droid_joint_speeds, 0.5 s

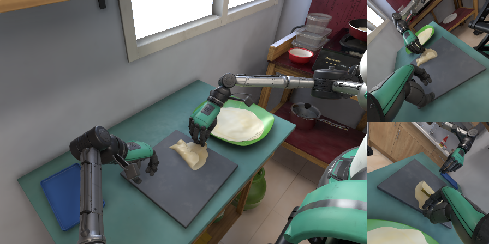R joints 65 44 -65 93 103 -62 -56, 492 -67 29, 0 15 -99, 0 99 15, 0, tips 14 41 124, 22 53 125, 4 53 125, -13 48 122, -27 50 110. L joints 66 53 -56 92 102 -77 -57, 503 183 74, -1 0 -100, -3 100 0, 25, tips 15 -26 124, 23 -67 125, 7 -67 125, -10 -40 66, -21 -39 59. Torso joints 229. Base. Camera 150 411 611, 51 -57 -65, -74 -67 0

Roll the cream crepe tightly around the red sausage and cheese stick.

[0.14, -0.05, -0.07, 0.06, -0.18, -0.08, 0.28, 1.00, 0.000, 0.000, 0.000, 0.000, 0.000, 0.000, 0.000, 0.000, 0.000, 0.000, 0.000, 0.000, 0.000, 0.000, 0.000, 0.00, 0.00, 0.00, 0.00, 0.00, 0.00, 0.00, 0.74, 0.000, 0.000, 0.000, 0.000, 0.000, 0.000, 0.000, 0.000, 0.000, 0.000, 0.000, 0.000, 0.000, 0.000, 0.000, 0.000, 0.000, 0.000, 0.000]
